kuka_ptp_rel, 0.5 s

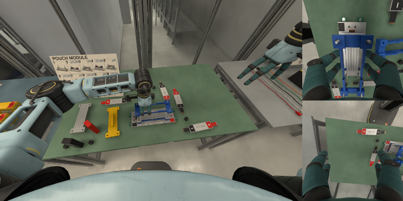R joints 90 73 -65 90 -90 115 92, 449 -440 340, 0 0 -100, -25 97 0, 112, tips 19 -66 131, 19 66 131, -19 66 131, -19 -66 131. L joints 75 24 -86 103 -105 91 85, 423 32 130, 3 1 -100, 99 13 3, 54, tips 19 35 131, 19 -35 131, -19 -35 131, -19 35 131. Torso joints 781. Base. Head 0 54. Camera 127 -2 621, 58 0 -81, 0 -100 0

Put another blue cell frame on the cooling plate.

L: PTP_REL {A1 -0.17, A2 -0.04, A3 -0.17, A4 -0.16, A5 -0.21, A6 -0.22, A7 -0.06}
L: GRIP(39.0)
L: SET_thumb({thumb_x 0.0, thumb_y 0.5, thumb_z 1.0})
